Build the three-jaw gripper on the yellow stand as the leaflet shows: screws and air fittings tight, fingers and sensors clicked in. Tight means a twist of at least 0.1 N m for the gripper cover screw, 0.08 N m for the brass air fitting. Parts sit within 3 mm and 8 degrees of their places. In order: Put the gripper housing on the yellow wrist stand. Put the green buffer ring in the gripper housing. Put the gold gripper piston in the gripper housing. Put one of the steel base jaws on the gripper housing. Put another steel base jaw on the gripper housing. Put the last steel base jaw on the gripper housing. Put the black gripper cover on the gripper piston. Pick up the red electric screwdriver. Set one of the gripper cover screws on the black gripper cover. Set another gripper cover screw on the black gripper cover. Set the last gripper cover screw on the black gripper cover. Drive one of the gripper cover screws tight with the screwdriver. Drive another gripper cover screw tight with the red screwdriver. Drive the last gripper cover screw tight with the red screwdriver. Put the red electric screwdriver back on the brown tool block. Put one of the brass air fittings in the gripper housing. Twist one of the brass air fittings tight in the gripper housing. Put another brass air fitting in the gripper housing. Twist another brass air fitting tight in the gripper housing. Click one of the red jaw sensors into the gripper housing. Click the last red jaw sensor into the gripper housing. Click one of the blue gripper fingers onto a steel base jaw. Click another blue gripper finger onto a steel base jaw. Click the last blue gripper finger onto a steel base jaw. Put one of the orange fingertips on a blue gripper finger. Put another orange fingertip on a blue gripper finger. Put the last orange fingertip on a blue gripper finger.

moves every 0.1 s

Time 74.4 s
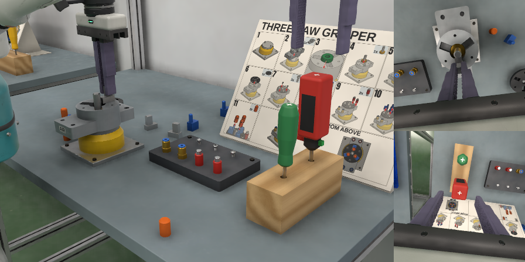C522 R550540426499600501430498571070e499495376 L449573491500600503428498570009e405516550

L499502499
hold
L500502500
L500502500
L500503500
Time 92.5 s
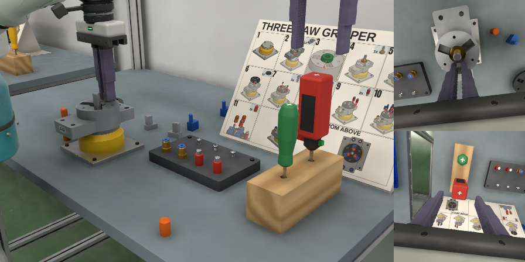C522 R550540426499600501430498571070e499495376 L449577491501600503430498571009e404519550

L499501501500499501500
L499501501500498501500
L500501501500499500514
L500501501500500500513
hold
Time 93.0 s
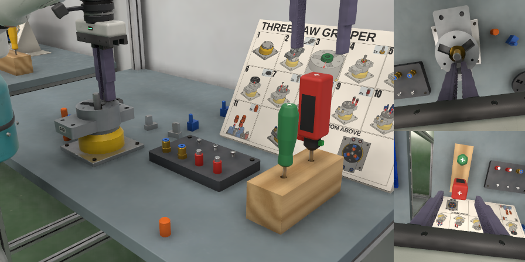C522 R550540426499600501430498571070e499495376 L449577491500600502429498570009e404519550

hold
hold
hold
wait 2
L499495500
L499489501
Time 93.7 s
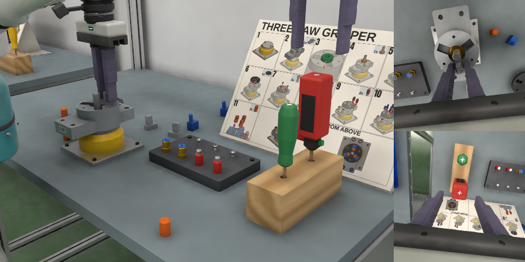C522 R550540426499600501430498571070e499495376 L448576491500600503429498570022e404519550

L503480504
L508475508500500500505
L515481517500501500500
L521492527500502500500
L525500534500503500500
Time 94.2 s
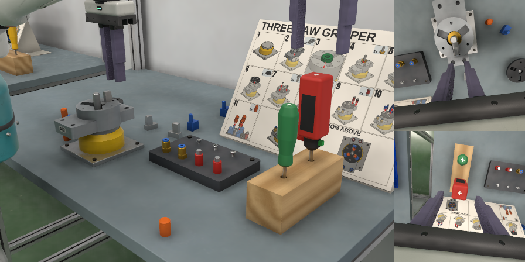C522 R550540426499600501430498571070e499495376 L455567498500600502430498571022e403515550

L526504535500503500500
L525509534501503500500
L522516530501504500500
L516527521501504499500
L509537511501504499500e498512501
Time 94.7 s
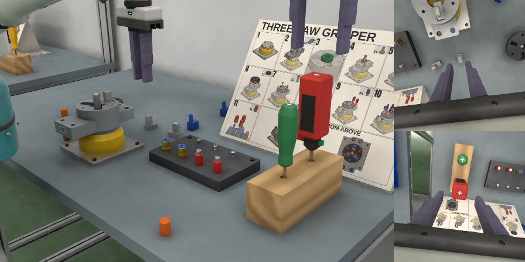C522 R550540426499600501430498571070e499495376 L467574515500600502435498576027e403519551

L504543504500503499500
L502543501500502499500
L501540500
L500535499
L500526499
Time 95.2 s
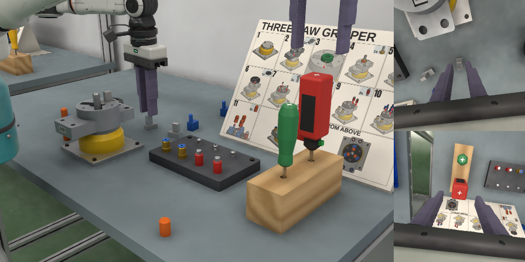C522 R550540426499600501430498571070e499495377 L468596516500600502437498578027e403528550

L499516499
L500507500
hold
L500500500
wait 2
L499500500
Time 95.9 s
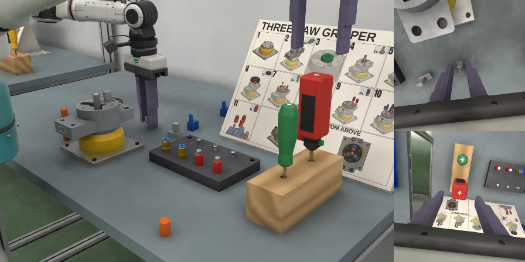C522 R550540426499600501430498571070e499495377 L468600515501600502437498578027e402530550

L498501500500501500473
hold
hold
hold
hold
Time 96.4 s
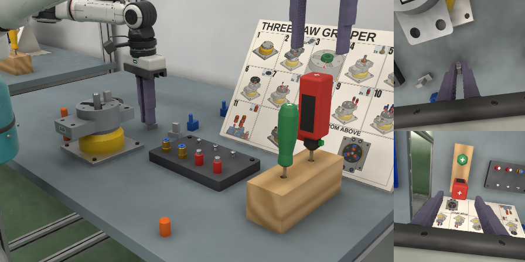C522 R550540426499600501430498571070e499495377 L468601515501600502438498578009e402531550

hold
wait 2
L500496499
L500491499
L500482499
L500475499
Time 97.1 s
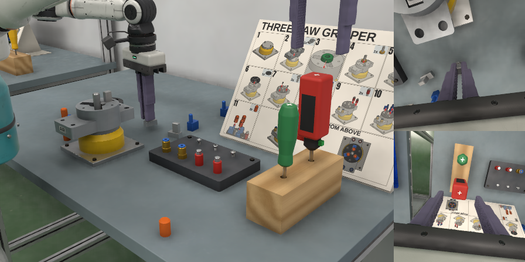C522 R550540426499600501430498571070e499495377 L468597515501600502438499578009e402529551

L500468499500506501500
L499463499500512501500e502479501
L499460499500515500500
L499460500500516500500
L499460500500517500500
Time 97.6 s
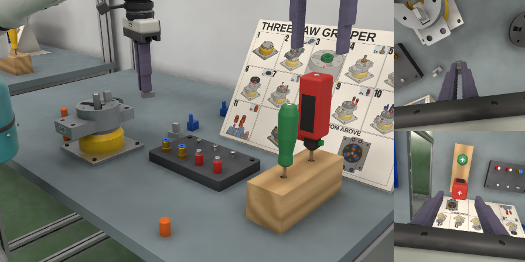C522 R550540426499600501430498571070e499495376 L467577515501600502455498590009e403519551

L498460498500517500500
L491467491500517500500
L482476483501517501500
L473488477501517501500
L470497473500517500500e491491504
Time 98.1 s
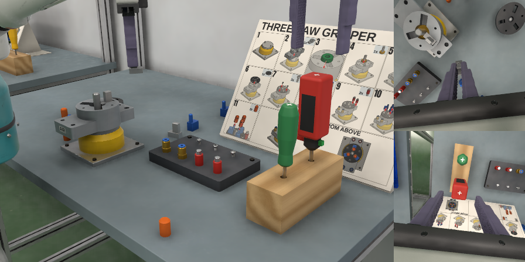C522 R550540426499600501430498571070e499495376 L460561508502600503487497599009e402513551

L469501473499516500500e490487504
L469501473499516501500e493491503
L468501473499517501500
L468501474500516501500
L471505475500512501500
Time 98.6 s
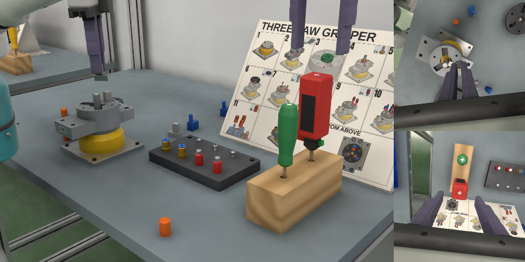C522 R550540426498600501430498571070e499495376 L443562494503600502518497598009e399509553

L477512477499508501500
L486520485
L495523494
L499518498
L500510499
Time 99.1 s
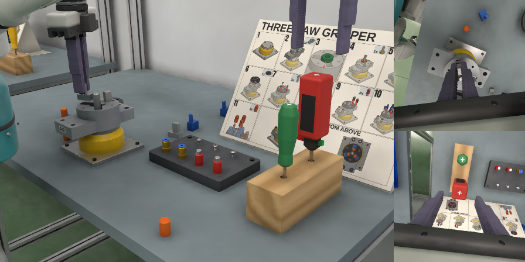C522 R550540426499600501430498571070e499495376 L436571488502600501525498597009e400514552

L500505500
hold
hold
hold
L502499500
L504499501
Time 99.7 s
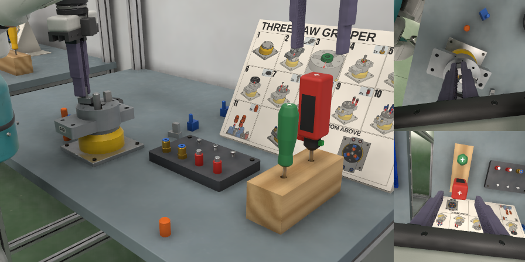C522 R550540426499600501430498571070e499495376 L437572488502600501525498597009e400515552

hold
hold
hold
L500501500
hold
hold
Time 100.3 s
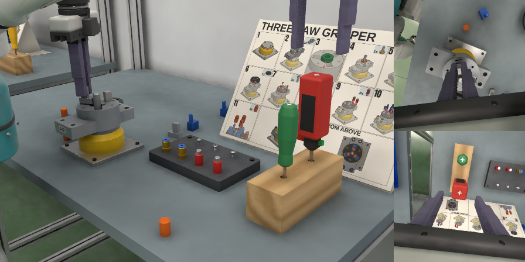C522 R550540426499600501430498571070e499495376 L437573488502600501525498597009e401515552

hold
hold
L500501500
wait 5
L500500500
L500501500
hold
L500501500
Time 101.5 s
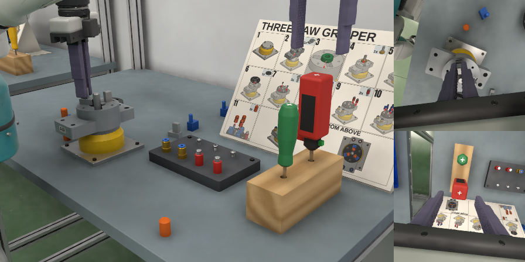C522 R550540426499600501430498571070e499495376 L437573488502600501525498597009e400515552

L500501500
hold
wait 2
L500501499
L500502499
L500503500
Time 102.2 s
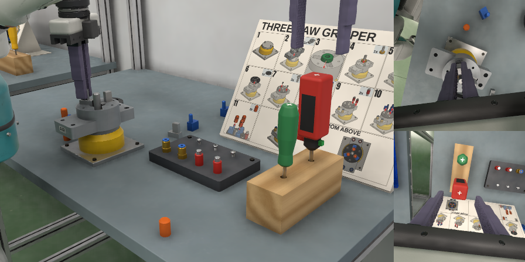C522 R550540426499600501430498571070e499495376 L437574488502600501525498597009e401516552

L500503500
L500503500
L500503500
L500503500
L500503500
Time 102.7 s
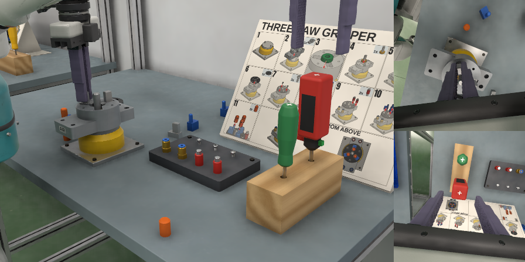C522 R550540426499600501430498571070e499495376 L437576488502600501525498597009e400517552

L500503500
hold
L500501500
hold
hold
L500500500
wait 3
L500500500500500500515
L500500500500500500513
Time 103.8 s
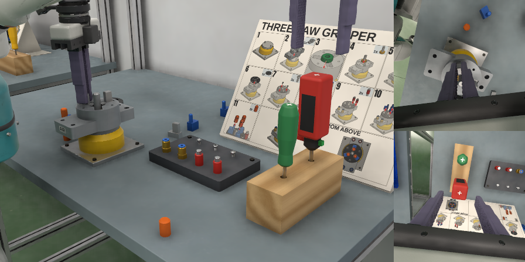C522 R550540426499600501430498571070e499495376 L437577488502600501525498597009e400517552

hold
hold
hold
hold
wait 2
L500497500
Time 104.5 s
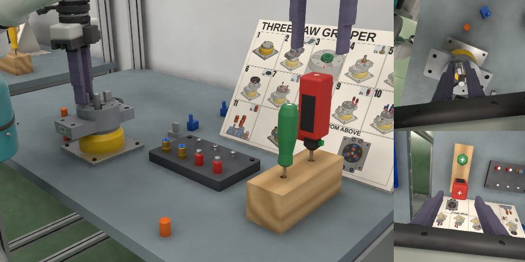C522 R550540426499600501430498571070e499495376 L437577488502600501525498597022e400517552

L500493500
L501485500
L505479501
L516480505
L528486509500501500505
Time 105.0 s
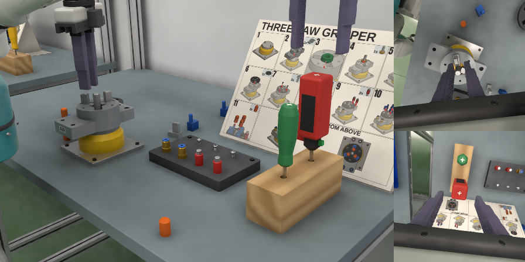C522 R550540426499600501430498571070e499495376 L442568489502600501525498597022e402513551

L537494512500503500500
L542499514501504500500
L543501512501505500500
L542502509500506499500
L540503511500507499500
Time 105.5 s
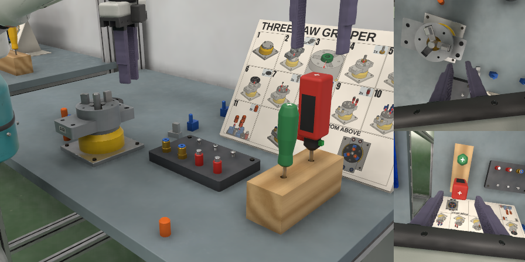C522 R550540426499600501430498571070e499495376 L464567495502600501534499594027e410513546

L539503513500507499500e516498488
L540503513501506499500e517497486
L540505511501506498500e519499484
L536515509500507499500
L528526507500507499500
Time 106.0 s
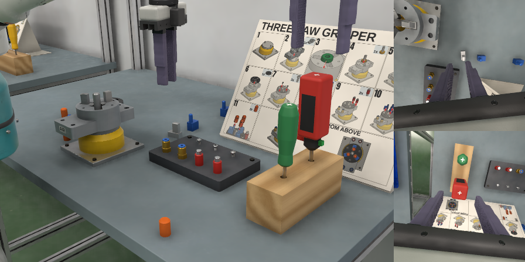C522 R550540426499600501430498571070e499494376 L485572500501600500545499589027e420514538

L516536505501506499500
L506540502501505499500
L501542501500503499500
L501541500
L501536501
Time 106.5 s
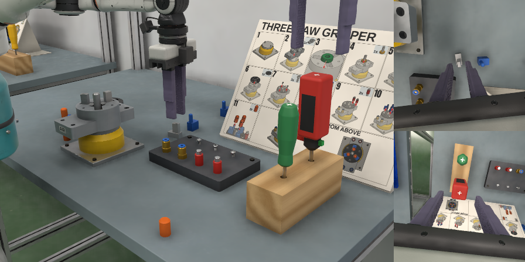C522 R550540426499600501430498571070e499494376 L488593501502600501551499586027e421525536

L501529500e498511500
L501519500
L501510500
L500504500
hold
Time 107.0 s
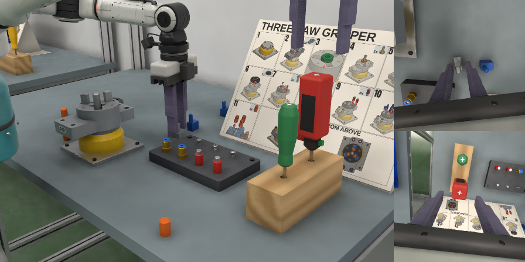C522 R550540426499600501430498571070e499495376 L488601501502600501551498586027e421528535

hold
hold
L499500499
L497500499500500500473
hold
hold
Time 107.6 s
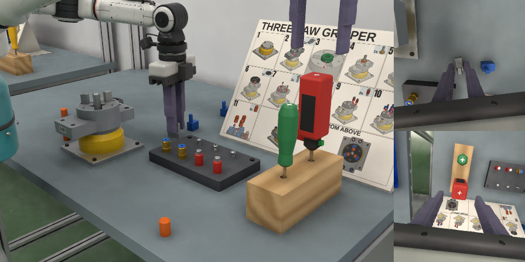C522 R550540426499600501430498571070e499495376 L487601501502600501551498586011e421528536

hold
hold
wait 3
L500497499
L499492499
L499483500
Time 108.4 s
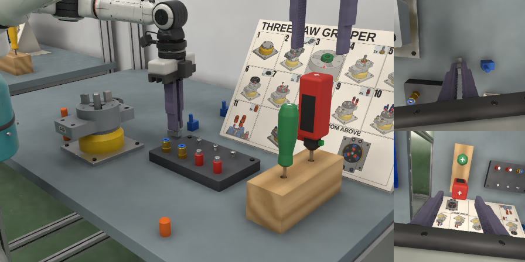C522 R550540426499600501430498571070e499495376 L487599501502600501551498586009e421528536

L499474501500501500500
L500465500500505500500
L500460500500510500500
L500457501500512500500
Re500501500 L500455501500513500500e501475499
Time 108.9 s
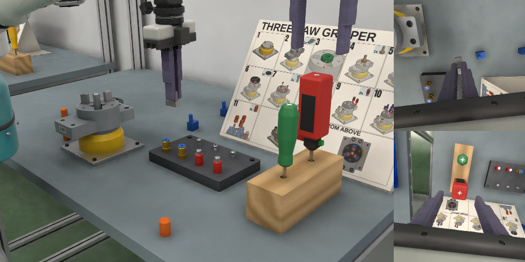C522 R550540426499600501430498571070e499495376 L487578501503600500563498578009e420519537

L499456499500514500500e502474498
L496459496500514500500
L484469489500514500500
L471480483500514501500
L465490479500514501500
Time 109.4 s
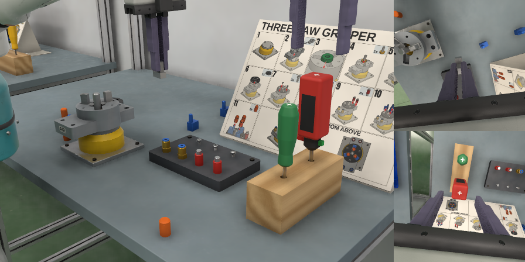C522 R550540426499600501430498571070e499495376 L478561496503600500581498558009e419510538

L464497477500514501500
L464501476500514501500e492500507
L464503475500514501500e493499506
L463503476500513501500
L463504478499513501500
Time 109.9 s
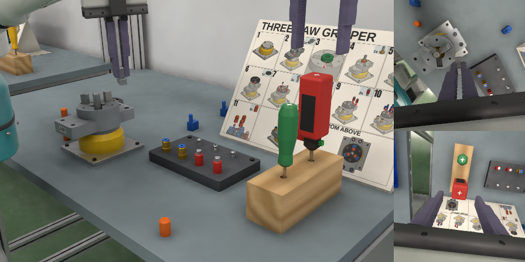C522 R550540426499600501430498571070e499495376 L458562483503600500594497535009e415510542

L465507480499510501500
L469511483499506501500
L480518489500503501500
L491522496
L498518500
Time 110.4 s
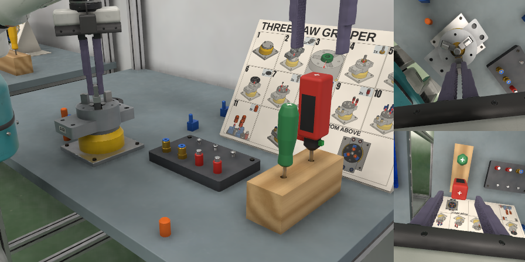C522 R550540426499600501430498571070e499495376 L447570477502600499596498527009e414514543

L500511502
L500505501
hold
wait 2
L500501501
L500503502
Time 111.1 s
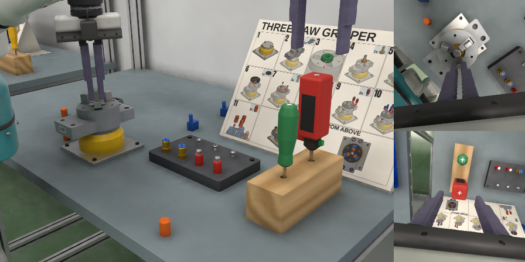C522 R550540426499600501430498571070e499495376 L447572477502600499596498527009e413516544

hold
hold
hold
L500500500
L500501500
L500502500
